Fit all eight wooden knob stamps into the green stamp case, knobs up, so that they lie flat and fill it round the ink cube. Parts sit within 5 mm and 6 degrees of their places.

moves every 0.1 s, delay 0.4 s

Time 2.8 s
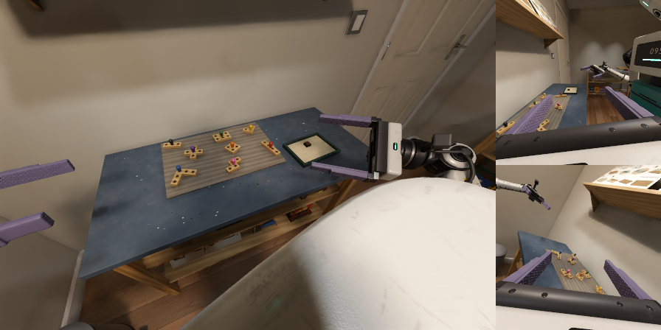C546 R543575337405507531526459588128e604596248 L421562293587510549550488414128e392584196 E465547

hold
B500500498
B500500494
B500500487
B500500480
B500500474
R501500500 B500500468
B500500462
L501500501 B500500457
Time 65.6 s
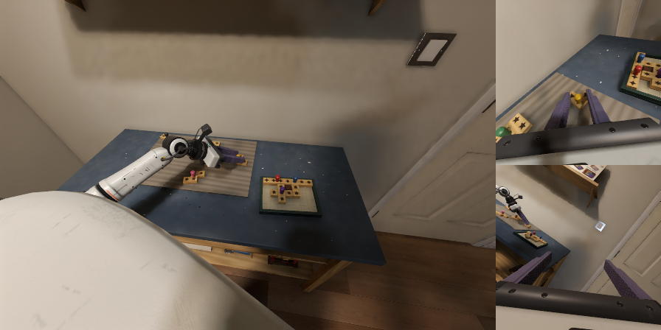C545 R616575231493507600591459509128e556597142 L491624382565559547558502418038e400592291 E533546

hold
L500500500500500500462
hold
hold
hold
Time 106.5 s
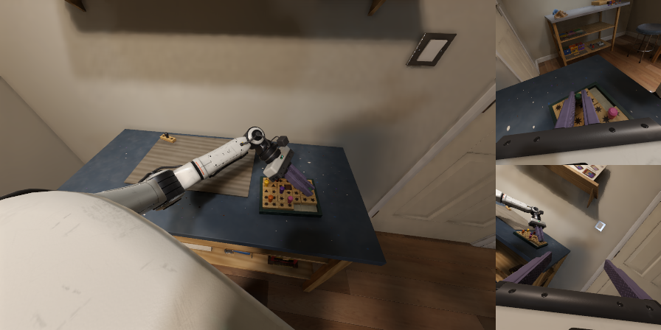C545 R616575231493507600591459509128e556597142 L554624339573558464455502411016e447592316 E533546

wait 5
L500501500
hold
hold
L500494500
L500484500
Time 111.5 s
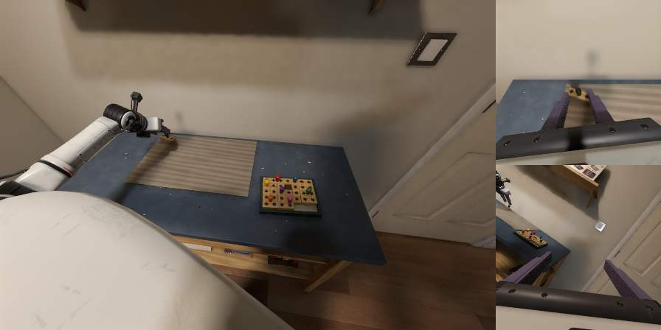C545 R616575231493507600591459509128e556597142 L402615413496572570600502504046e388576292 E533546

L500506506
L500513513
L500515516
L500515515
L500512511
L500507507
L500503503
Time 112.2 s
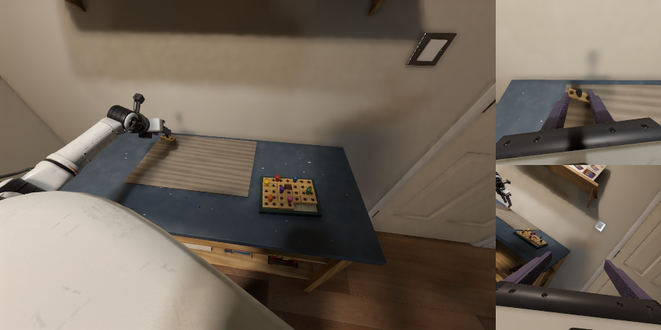C545 R616575231493507600591459509128e556597142 L402618415495572570600502505046e389576295 E533546

hold
hold
L500500500500500499460
L500500500500500499460
L500500500500500500460
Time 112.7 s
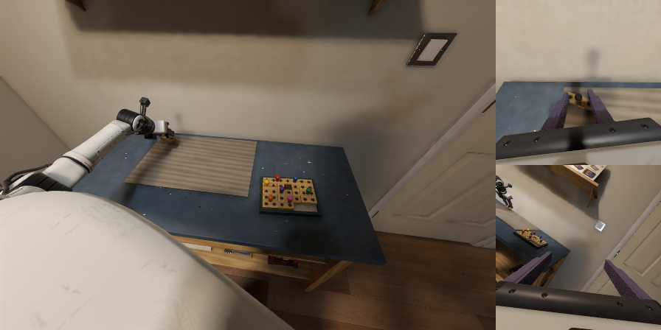C545 R616575231493507600591459509128e556597142 L402624421495572570600502505046e393577299 E533546

hold
hold
hold
L500500500500500500471
hold
L500499500
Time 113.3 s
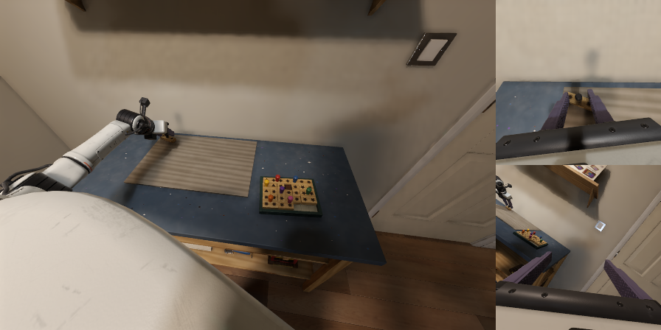C545 R616575231493507600591459509128e556597142 L402624421495572570600502505046e393577299 E533546

L500492500
L500484500
L499477500
L499474500
L500479500
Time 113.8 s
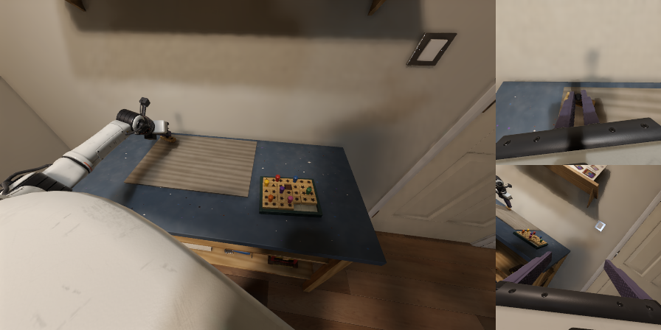C545 R616575231493507600591459509128e556597142 L402623421495572570600502505016e393577299 E533546

L501487500
hold
L499498500
hold
L500500500
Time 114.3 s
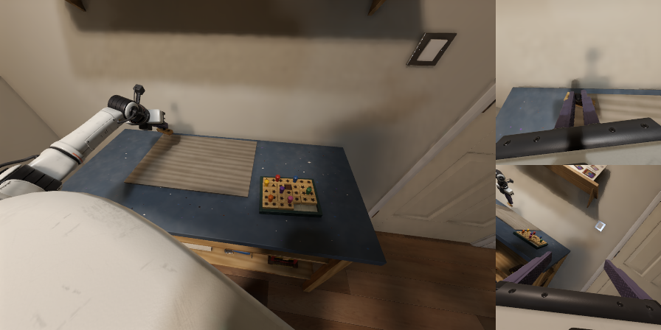C545 R616575231493507600591459509128e556597142 L402612421495572570600502505016e390573300 E533546

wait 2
L507500495500504500500
L515499491500509500500
L521498487500512500500
L526498484500515500500
L530499482500517500500
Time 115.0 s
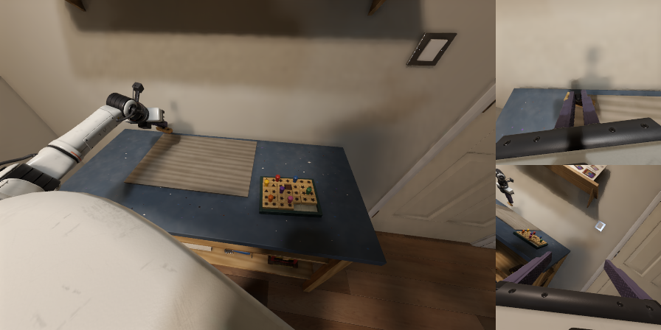C545 R616575231493507600591459509128e556597142 L402611421495572570600502505016e390572300 E533546

L531498482500517500500
L531498482499517500500
L531499481499518500500
L531499481500518500500
L531499481500518499500
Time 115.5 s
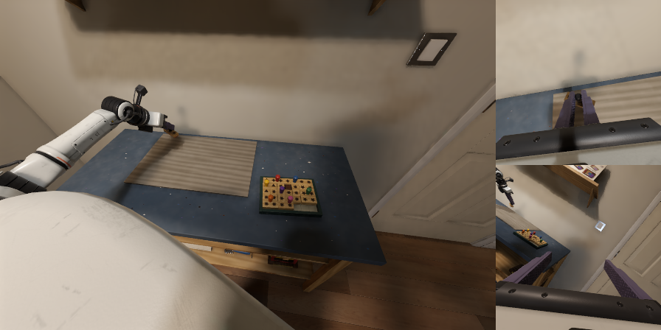C545 R616575231493507600591459509128e556597142 L412610415510571569599502484016e386572294 E533546

L531499481500518499500
L530499481500517500500
L530499480499517500500
L531499481499518500500
L531499481500518500500
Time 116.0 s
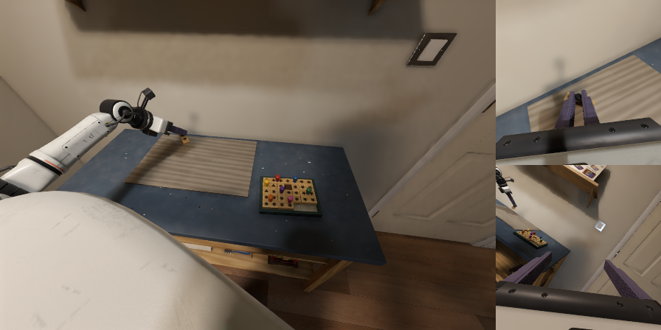C545 R616575231493507600591459509128e556597142 L431610404534572561586502449016e385573291 E533546

L530499481500518499500
L530499480500517499500
L531500480500517500500
L531500480500518500500
L530499480500518500500
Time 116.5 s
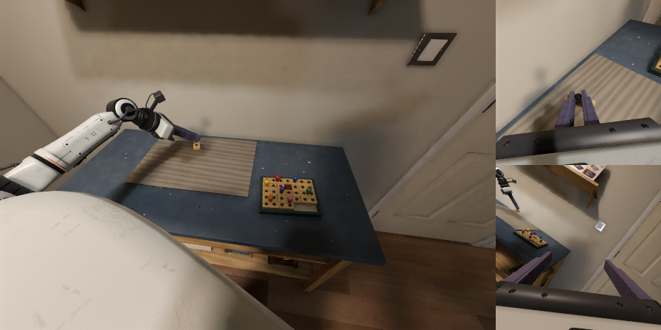C545 R616575231493507600591459509128e556597142 L449609393552572546564503423016e386572293 E533546

L529500480499517500500
L529501481499517499500e514507513
L530501481500518499500e517510514
L530501480500518500500e518508515
L529500480500517500500e519508515
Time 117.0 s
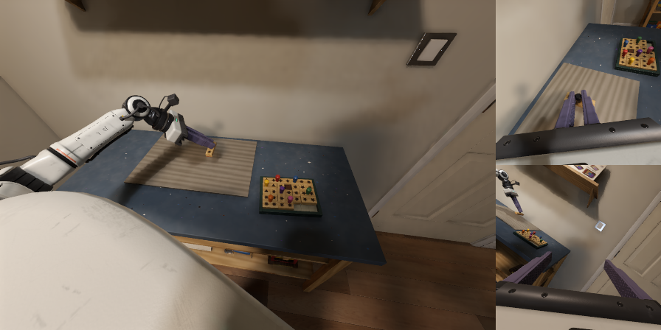C545 R616575231493507600591459509128e556597142 L466609383565572526535503406016e389571298 E533546

L529499480500517500500
L529500480500517500500
L529500480500517500500
L529501480500517500500
L529501480500517500500
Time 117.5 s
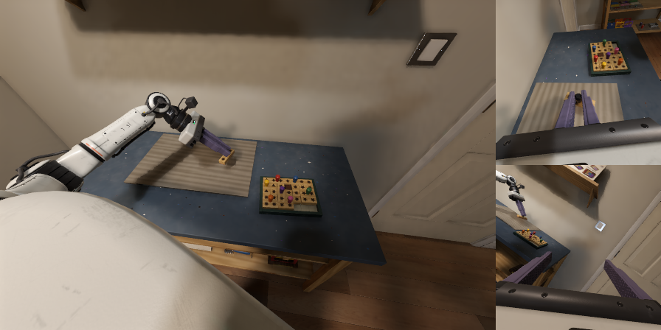C545 R616575231493507600591459509128e556597142 L481609373569572505505502400016e398575306 E533546

L529501481500517500500
L529501481500517500500
L529501480500517500500
L529501480500517500500
L528501481500517500500
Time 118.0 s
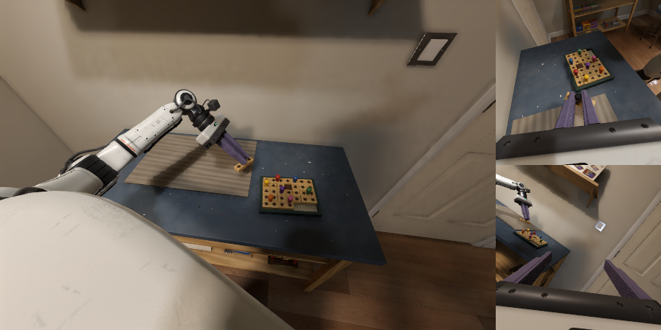C545 R616575231493507600591459509128e556597142 L499609361566572479468502405016e412579315 E533546

L528501482500517500500
L528501482500517500500
L527501482501516500500
L522501485501513500500
L516501489500509499500
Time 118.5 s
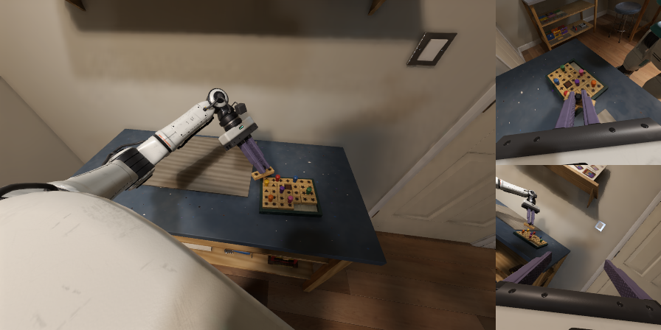C545 R616575231493507600591459509128e556597142 L516610350556572458439502421016e431580323 E533546

L512501492500507499500
L509501494500506500500
L505501497
L502500499
hold
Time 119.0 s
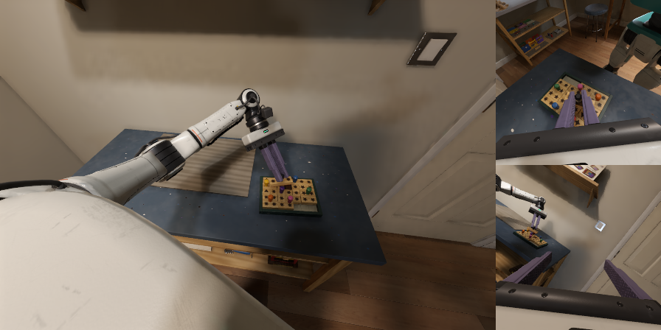C545 R616575231493507600591459509128e556597142 L529611342543572445420502440016e449577326 E533546

hold
L508500493500502500500
L516501485500505500500e512497500
L525502477500507500500e520496499
L531501473500508500500
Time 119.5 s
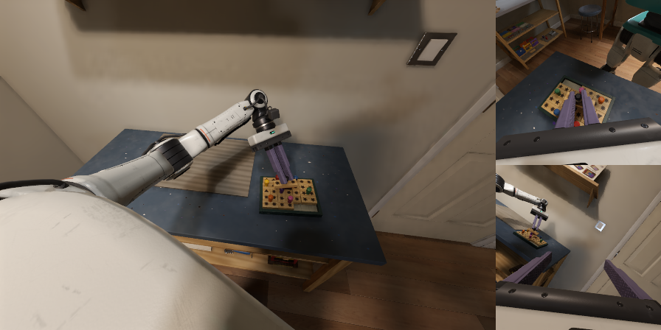C545 R616575231493507600591459509128e556597142 L532611340540572443416502445016e453576327 E533546

L530502473500508500500
L525505477500506500500
L515513487500503499500
L504520496
L500518501
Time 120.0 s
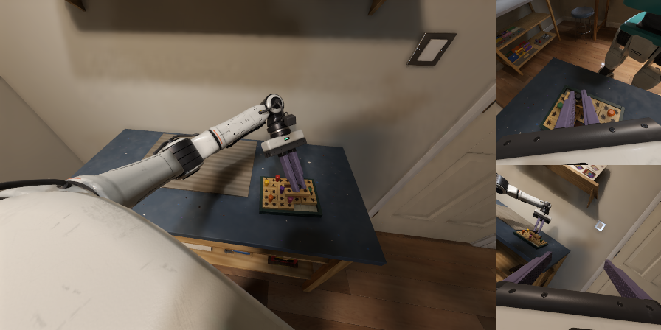C545 R616575231493507600591459509128e556597142 L543612331533572439411502454016e462575326 E533546

L500511501
L500505500
hold
hold
L499500501
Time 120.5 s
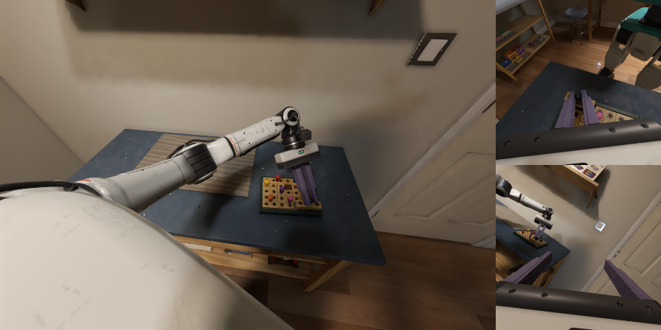C545 R616575231493507600591459509128e556597142 L549619325530571437409502459016e469576323 E533546

L498501502500501501500
L498502502
L500503501
L500503500
L500501500
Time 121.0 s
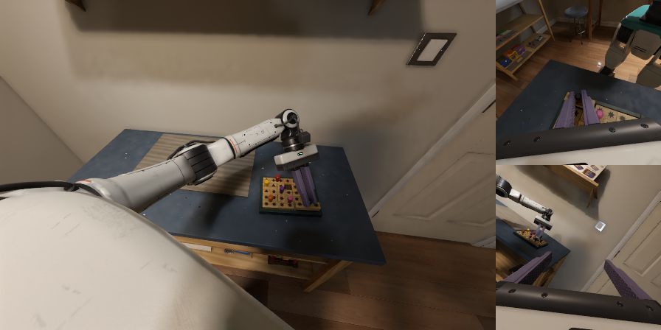C545 R616575231493507600591459509128e556597142 L549620325530571437409502459016e469577323 E533546

hold
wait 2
L500501501
L500503501
L500505500
L500506500
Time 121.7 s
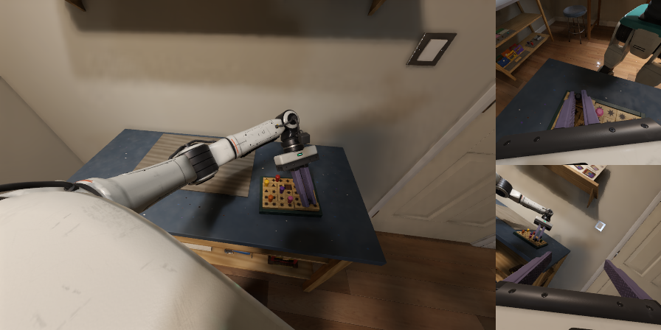C545 R616575231493507600591459509128e556597142 L549622325529572437408502460016e470576323 E533546

L500505500
L500503500
hold
hold
L500501500500500500530
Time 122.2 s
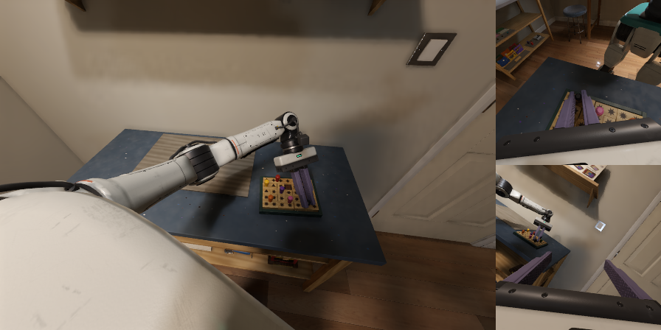C545 R616575231493507600591459509128e556597142 L549623325529572436408502460016e470576323 E533546

hold
hold
hold
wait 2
L500495499
L500487499
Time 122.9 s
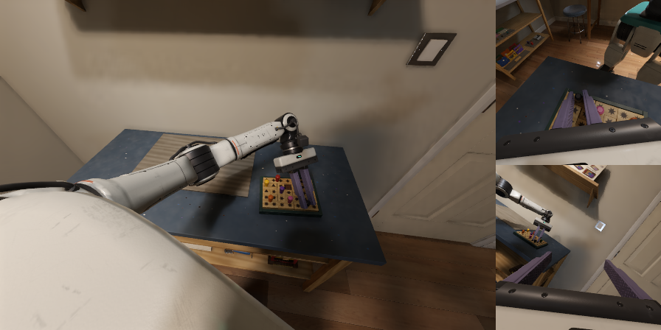C545 R616575231493507600591459509128e556597142 L549624326529572436408502460032e470577323 E533546

L498477503
L496469509
L493467517
L488471527
L486474533
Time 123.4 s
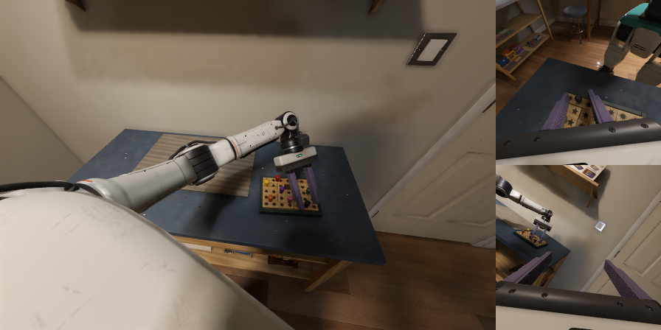C545 R616575231493507600591459509128e556597142 L549622325529572437408502460046e470576323 E533546

L486477534
L488480530
L490484524
L493489518
L495493512
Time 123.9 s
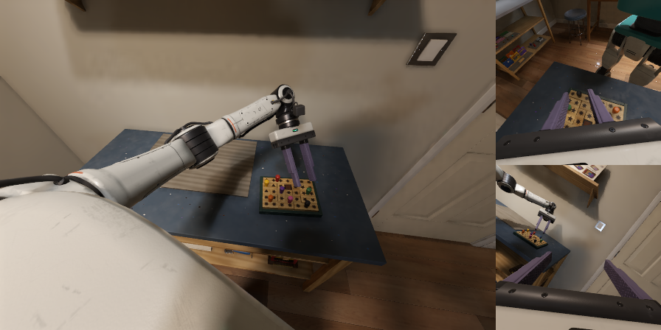C545 R616575231493507600591459509128e556597142 L544605337529571436408502460046e471565328 E533546

L497496506
hold
hold
hold
hold
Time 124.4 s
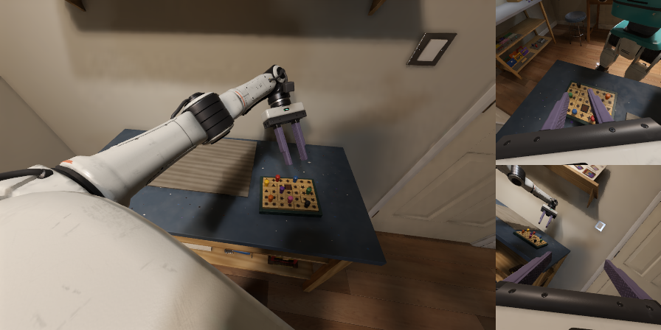C545 R616575231493507600591459509128e556597142 L538597349530571436408502460046e481548328 E533546

hold
hold
hold
hold
hold
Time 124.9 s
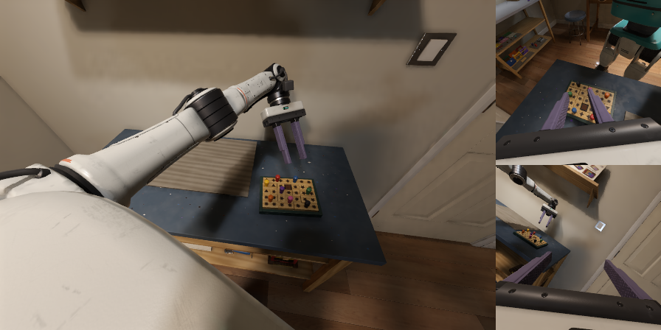C545 R616575231493507600591459509128e556597142 L538597349529572437408502460046e482547327 E533546

hold
hold
hold
hold
hold
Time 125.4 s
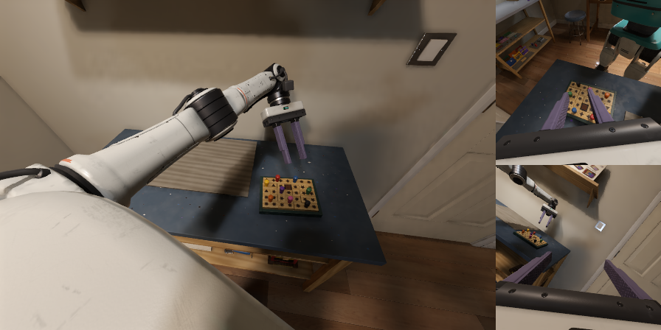C545 R616575231493507600591459509128e556597142 L538597349529572437408502460046e482547327 E533546

done
